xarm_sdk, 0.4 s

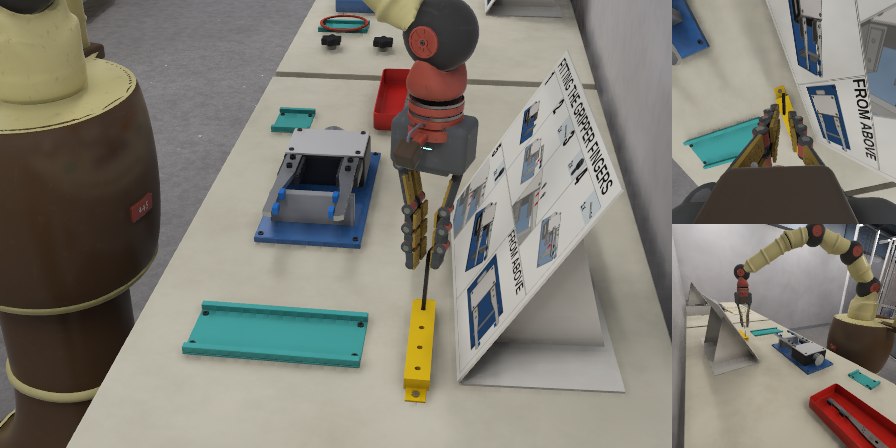R 741 -176 102, -1 -2 -100, 100 -7 -1, 14. Base. Camera 984 -1097 691, -32 80 -50, 93 36 -1
arm.set_servo_cartesian([741.4, -175.9, 102.3, -179.4, 0.9, 86.1])
arm.set_gripper_position(90)
base.move(0.0, 0.0, 0.0)

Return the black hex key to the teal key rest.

arm.set_servo_cartesian([740.9, -175.4, 102.4, -179.4, 0.9, 86.1])
arm.set_gripper_position(167)
base.move(0.0, 0.1, 0.0)
